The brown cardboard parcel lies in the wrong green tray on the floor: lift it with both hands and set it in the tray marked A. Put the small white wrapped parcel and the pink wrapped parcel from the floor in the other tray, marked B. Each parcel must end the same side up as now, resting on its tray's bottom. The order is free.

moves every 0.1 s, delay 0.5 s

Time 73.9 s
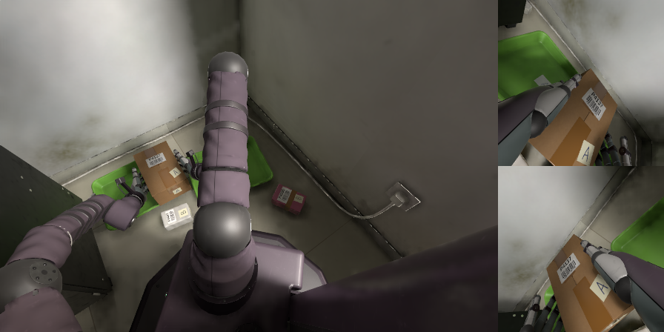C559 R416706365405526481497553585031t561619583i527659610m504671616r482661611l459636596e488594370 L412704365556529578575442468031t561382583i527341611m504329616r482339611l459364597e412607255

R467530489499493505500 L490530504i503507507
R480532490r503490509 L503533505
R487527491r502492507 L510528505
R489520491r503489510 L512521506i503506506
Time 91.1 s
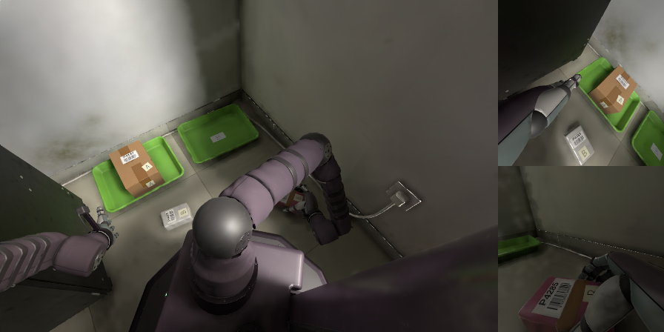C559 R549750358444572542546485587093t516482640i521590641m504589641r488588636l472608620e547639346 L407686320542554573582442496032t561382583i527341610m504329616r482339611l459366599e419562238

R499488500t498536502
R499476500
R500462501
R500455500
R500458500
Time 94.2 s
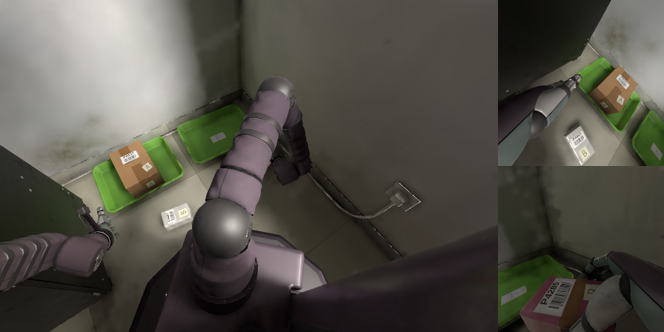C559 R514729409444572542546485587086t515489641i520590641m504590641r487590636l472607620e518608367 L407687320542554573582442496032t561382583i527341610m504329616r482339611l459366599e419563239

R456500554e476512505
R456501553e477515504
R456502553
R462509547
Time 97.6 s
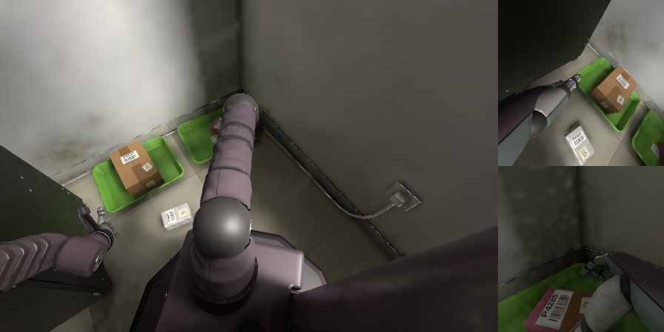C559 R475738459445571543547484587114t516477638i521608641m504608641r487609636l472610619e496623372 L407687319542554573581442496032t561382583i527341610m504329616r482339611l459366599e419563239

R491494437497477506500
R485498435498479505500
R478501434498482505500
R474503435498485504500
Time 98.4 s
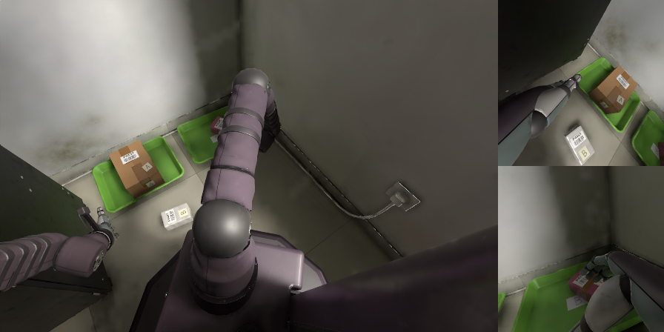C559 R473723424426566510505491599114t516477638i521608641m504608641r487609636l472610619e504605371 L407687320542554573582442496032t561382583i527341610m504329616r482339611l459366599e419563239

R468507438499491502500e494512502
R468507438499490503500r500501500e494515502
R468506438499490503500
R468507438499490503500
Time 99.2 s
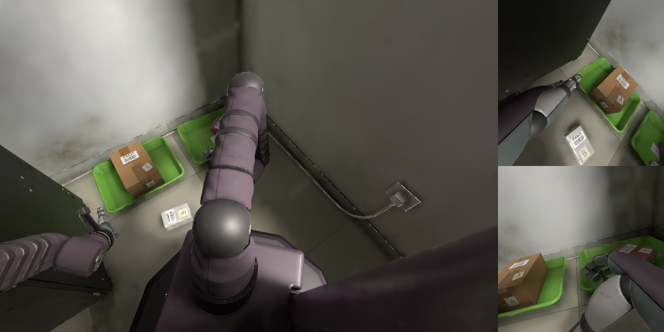C559 R453727380422562488480493598114t516476638i521609641m504609641r487609636l472609619e500609372 L407687320542554573582442496032t561382583i527341610m504329616r482339611l459366599e420563239

R478504458499494502500
R485503469499495501500
R492501483
hold
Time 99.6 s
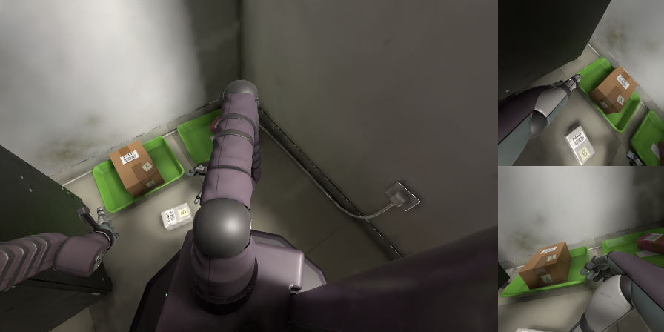C559 R441729358422559479469494595114t516476638i521609641m504609641r487610636l472609619e496616372 L407687320542554573582442496032t561382583i527341610m504329616r482339611l459366599e420563239

hold
R500499500500500501500
hold
hold
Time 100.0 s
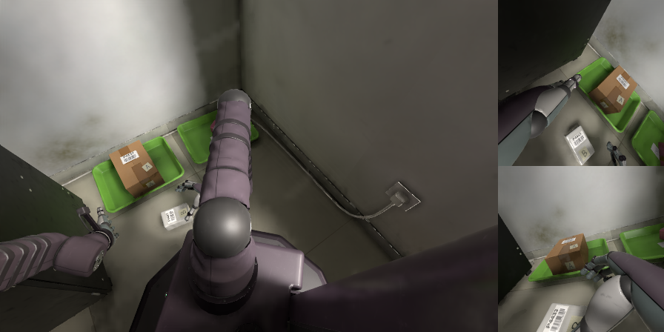C559 R433731343423558472462494592114t516475637i521610641m504609641r487610636l472611618e492624372 L407687320542554573582442496032t561382583i527341610m504329616r482339611l459366599e420563239

hold
hold
hold
hold
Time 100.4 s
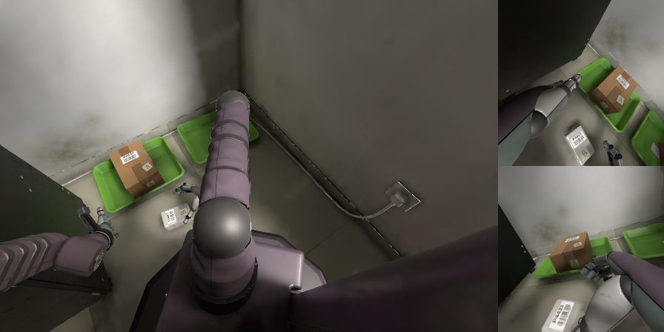C559 R432731341423557471461494592114t516475637i521610641m504609641r487610636l472611618e491624372 L407687320542554573582442496032t561382583i527341610m504329616r482339611l459366599e420563239

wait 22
R494510497
R488522495
R481534492
R479538491
R481535491
R485528493
R491518496
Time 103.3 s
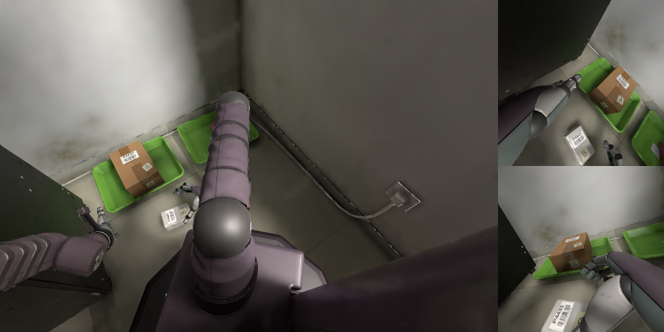C559 R432732341423557471461494592114t516475637i521610641m504609641r487610636l472611618e491625372 L407687320542554573582442496032t561382583i527341610m504329616r482339611l459366599e420563239

R496509498
R499504500
hold
hold
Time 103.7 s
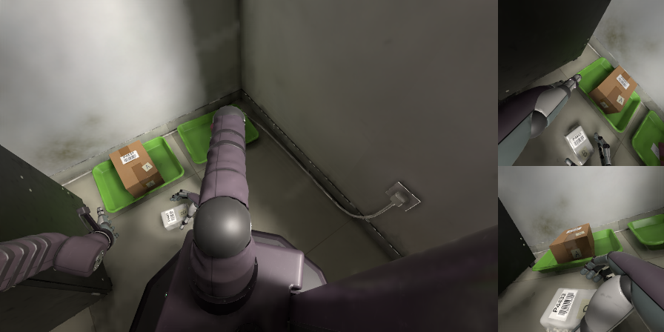C559 R425744338423557471461494592114t516475637i521610641m504609641r487610636l472611618e487638370 L407687320542554573582442496032t561382583i527341610m504329616r482339611l459366599e420563239

hold
Rt499518502i500488500m500488500r500487500l500491503
Rl500489502
R501499500500499500500t500515501i500489500m500488500r500487500l500488501
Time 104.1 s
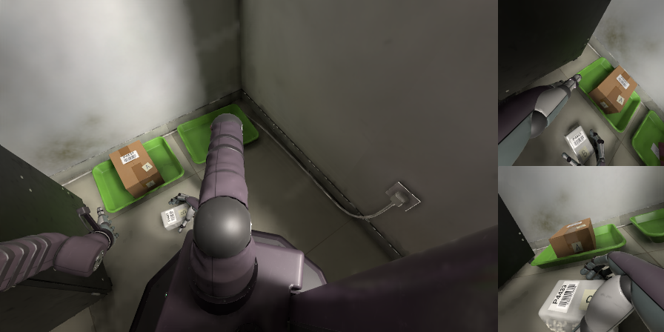C559 R423749337423557471461494592114t516475637i521610641m504609641r487610636l472611618e485643368 L407687320542554573582442496032t561382583i527341610m504329616r482339611l459366599e420563239

Rt500513500i500488500m500488500r500487500l500489499
Rt500512500i500488500m500488500r500487500l500488500
Rt500511500i500489500m500488500r500488500l500488500
Rt500496500i500501500r501500500l500488500
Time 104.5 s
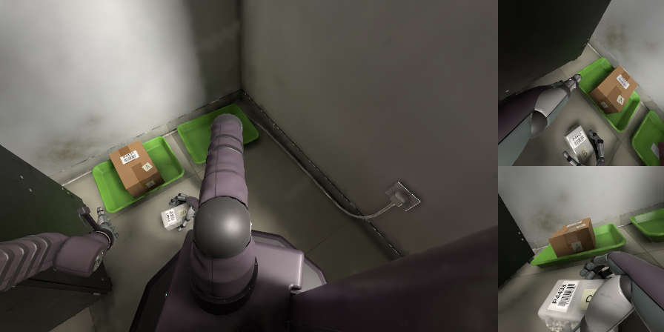C559 R423749337423557471461494592100t515486639i521602641m504602641r487601636l472604621e485643368 L407687320542554573582442496032t561382583i527341610m504329616r482339611l459366599e420563239

Rt500514500i500494499m500498499r501499500l500499500
Rt501533497i499486498m500497498r500497500l500504500
Rt502545493i499479497m500493498r500494500
Rt502541494m500490498l500498500
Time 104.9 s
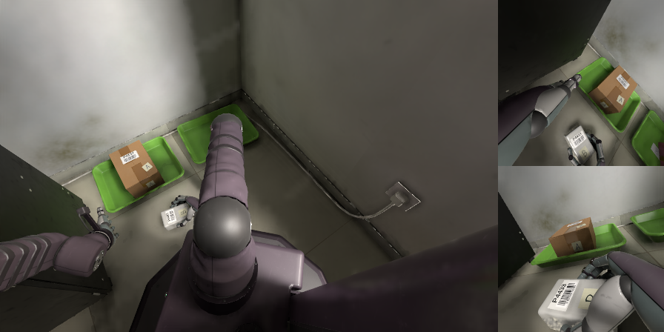C559 R423749337423557470460494592072t515501639i521588641m504587641r487586636l472588621e485643368 L407687320542554573582442496032t561382583i527341610m504329616r482339611l459366599e420563239

Rt502541493i500476496m501487498l500498500
Rt501541493l500498500
Rl500498500
Rr500493499
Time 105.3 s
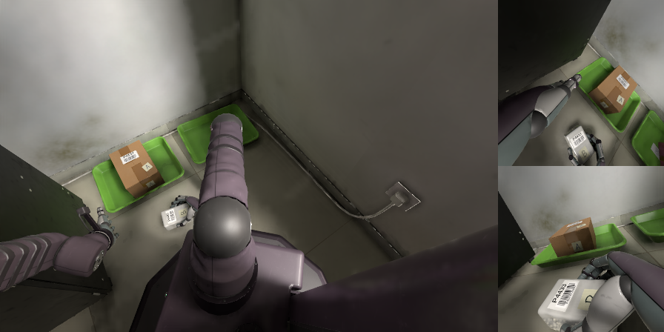C559 R423749337423557470460494591069t515502640i521587640m504587640r487586636l472586621e485643368 L407687320542554573582442496032t561382583i527341610m504329616r482339611l459366599e420563239

hold
R500497500
R500487500
R500474500e505479506
R499461500
R500455500
R500459500
R500468500
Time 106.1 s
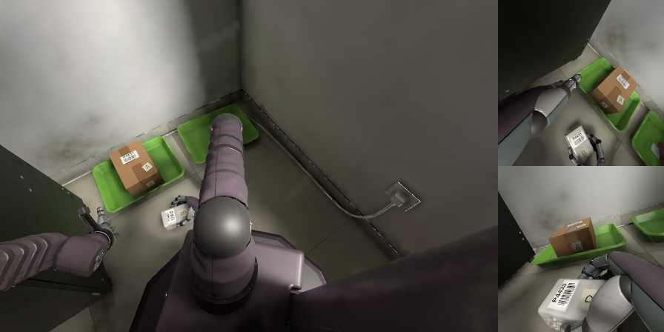C559 R423749337423557470460494591069t516503640i521586640m504586640r487585636l472585621e485643368 L407687320542554573582442496032t561382583i527341610m504329616r482339611l459366599e420563239

R500481499
R500490499
hold
hold
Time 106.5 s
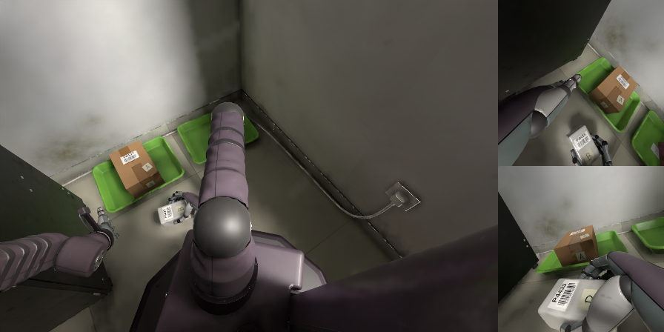C559 R423737337423557471460494592069t516503640i521586640m504586640r487585636l472585621e487634371 L407687320542554573582442496032t561382583i527341610m504329616r482339611l459366599e420563239

Rt500542492m500488498r501493499l501498500
hold
R501499507500502500500
R501499518500505500500
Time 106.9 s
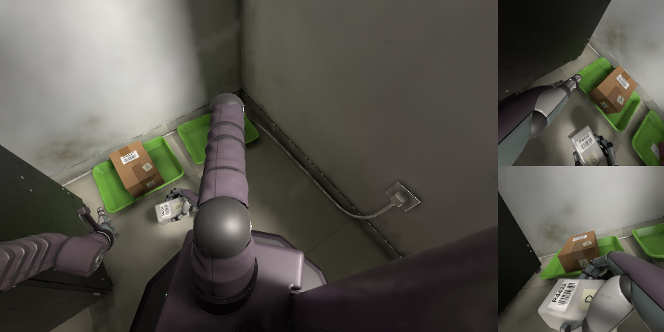C559 R423731337423557470460494592069t516503640i521586640m504586640r487585636l472585621e487626372 L407687320542554573582442496032t561382583i527341610m504329616r482339611l459366599e420563239

R501498534500509500500
R501497548500513500500
R501496558501516500500
R501496564501518500500e514488501
R502497566501519500500
R502497567500519500500
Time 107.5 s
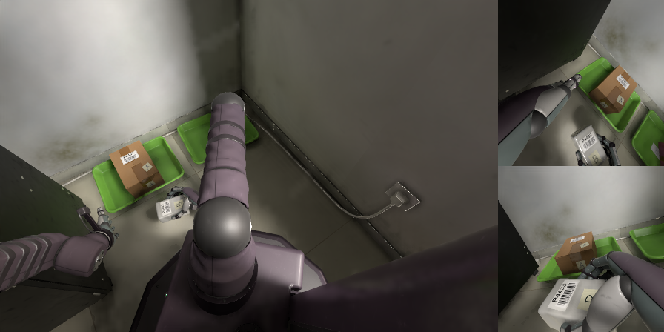C559 R423731340422557473463494593069t516503640i521586640m504586640r488585636l473585620e487626372 L407687320542554573582442496032t561382583i527341610m504329616r482339611l459366599e420563239

R504496567500519500500
R506496566500519500500
R510497566501518500500e507494500
R513497565501517500500t499541492l499498500e508496500
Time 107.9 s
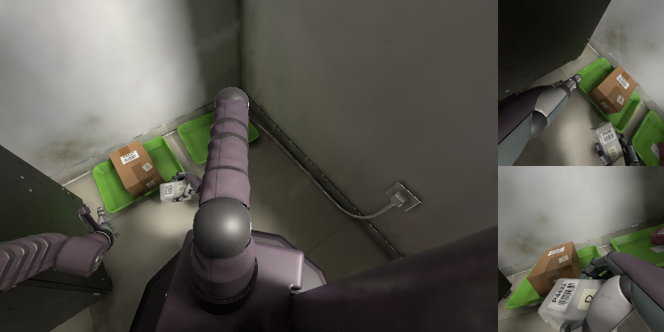C559 R424730361419557488481494598069t516503640i521586640m504586640r488585636l473585620e490621372 L407687320542554573582442496032t561382583i527341610m504329616r482339611l459366599e420563239

R517498565500517500500e508497500
R521497564500517500500e508497500
R524497563500516500500e507497499
R528498561501515499500e508499499
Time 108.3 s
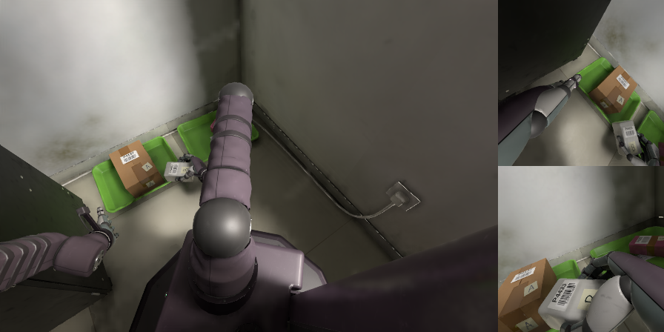C559 R425729385418557506503494600069t516503640i521586640m504586640r488585636l473585620e493618372 L407686320542554573582442496032t561382583i527341610m504329616r482339611l459366599e420563239

R530499560501515499500e508502499
R531500559500515500500
R527508552500513500500
R521522540500510500500
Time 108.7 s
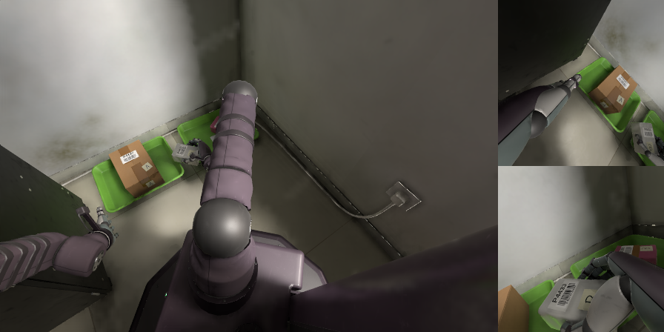C559 R431729408421557521522495597069t515503640i521586640m504586640r488585636l472585620e496616372 L407686320542554573582442496032t561382583i527341610m504329616r482339611l459366599e420562238

R513535524
R506538511501503500500
R502535503
R501528499
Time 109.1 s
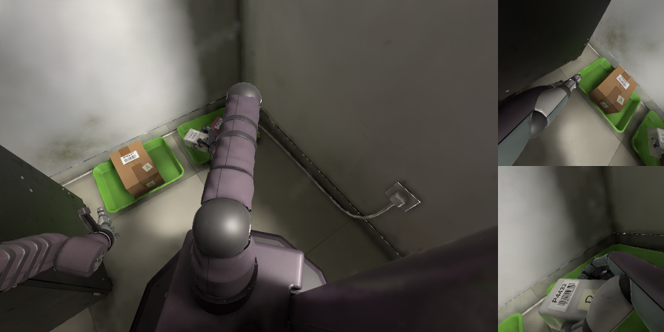C558 R438727431425557534538494592069t515503640i521586640m504586640r488585636l472585620e496614375 L405684321542554573582442497032t561382583i527341610m504329616r482339611l459366599e418560241

R500519499500501499500
R500511499
Rt499521498i499488499m501494499r500497500l500499500
R500501500t501500500i500500501m500499500r500500501l501500500
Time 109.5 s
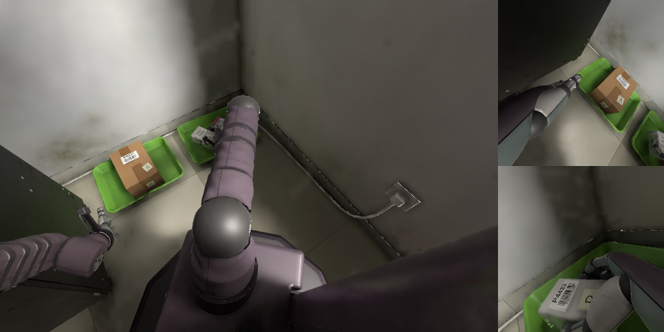C558 R443738440428557539544494590069t515503640i521586640m504586640r488585636l472585620e496625374 L405684321542555573582442497032t561382583i527341610m504329616r482339611l459366599e418560241

Rt500498500i500502500m500502500r500502500l500502500
Rt500496500i500504500m500504500r500504500l500504500
Rt500488499i500510499m500511500r500510499l500512500
Rt500482499i500515500m500514500r500514500l500517500
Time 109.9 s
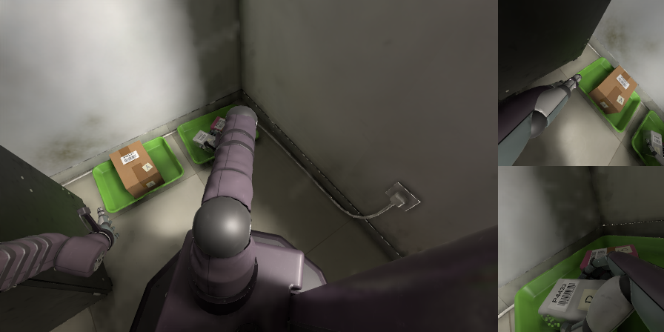C558 R443745440428557540545494589069t515503640i521586640m504586640r488585636l472585620e494633372 L405684321542554573582442497032t561382583i527341610m504329616r482339611l459366599e418560241

Rt500487499i500508500m500508500r500510500l500512500
Rt500496500i500501500r500504500
hold
hold
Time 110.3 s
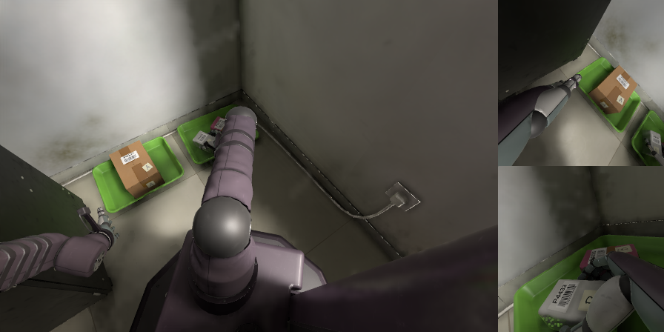C558 R443746440429557540545494589077t515498640i521591641m504590640r488589636l472589621e494634372 L405684321542554573582442497032t561382583i527341610m504329616r482339611l459366599e418560241

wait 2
R502486499e508488502
R504473497e509476505
R506455494e511458507
R506446487e510447506
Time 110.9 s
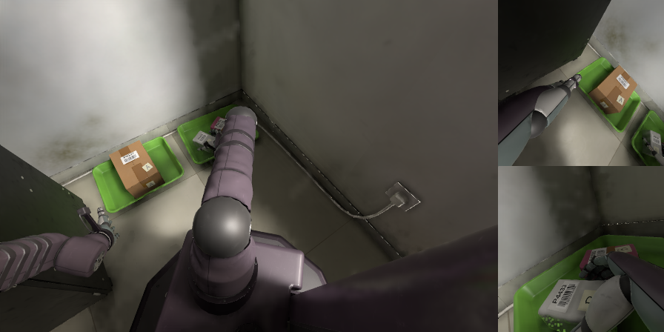C558 R443746440429557540545494589102t515484640i521600640m504600640r488601636l472603621e494633372 L405684321542554573582442497032t561382583i527341610m504329616r482339611l459366599e418560241

R504444474500498500500e512442504
R501448461500497501500
R496453450500496501500
R495456446500496501500
R495460447
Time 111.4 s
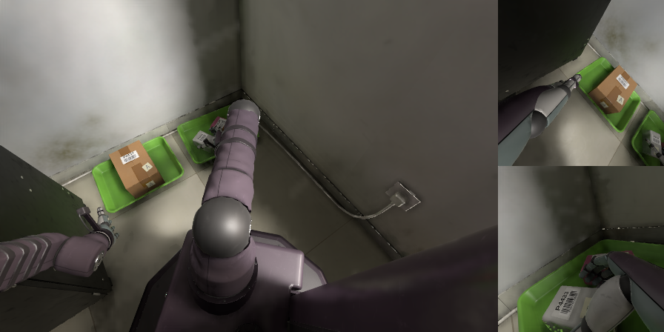C559 R447741437429557541546494589101t515484640i521600640m504600640r488601636l472603621e499629371 L407687320542554573582442496032t561382583i527341610m504329616r482339611l459366599e420563239

R495464452500497501500e506469494
R496472461500497501500
R497480472
R498488484
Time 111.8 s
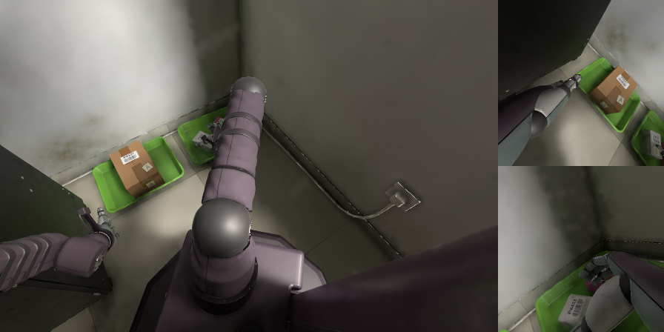C558 R445721428428557539544494590101t515484640i521600640m504600640r488601636l472603621e499607374 L405684321542554573582442497032t561382583i527341610m504329616r482339611l459366599e418560241

hold
R500498497
hold
hold
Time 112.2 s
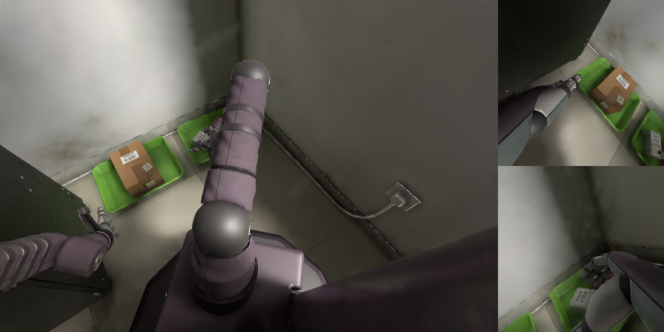C559 R446711409427557537541494591102t515484640i521600640m504600640r488601636l472603621e503598370 L407687320542554573582442496032t561382583i527341610m504329616r482339611l459366599e420563239

hold
hold
hold
hold
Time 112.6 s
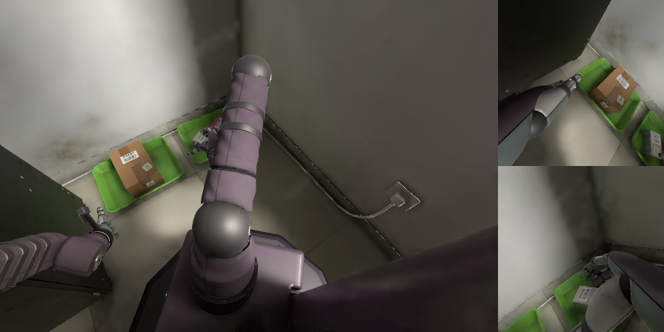C559 R445708405426557536540494591102t515484640i521600640m504600640r488601636l472603621e503595369 L407686320542554573582442496032t561382583i527341610m504329616r482339611l459366599e420563239

hold
hold
hold
hold
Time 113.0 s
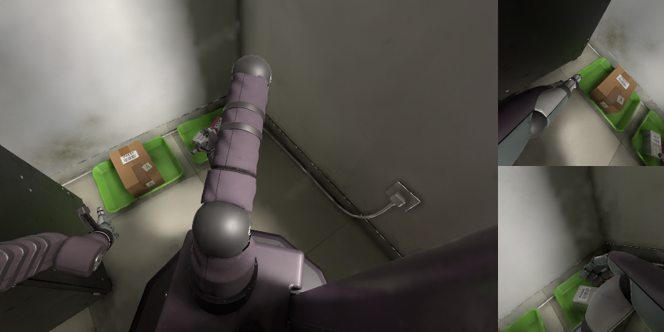C559 R445708405426557536540494591102t515484640i521600640m504600640r488601636l472603621e503595369 L407687320542554573582442496032t561382583i527341610m504329616r482339611l459366599e420563239

hold
hold
hold
hold
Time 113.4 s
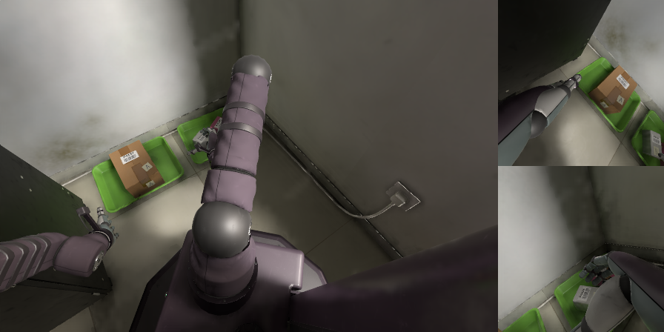C559 R445708405426557536540494591102t515484640i521600640m504600640r488601636l472603621e503595369 L407687320542554573582442496032t561382583i527341610m504329616r482339611l459366599e420563239

done
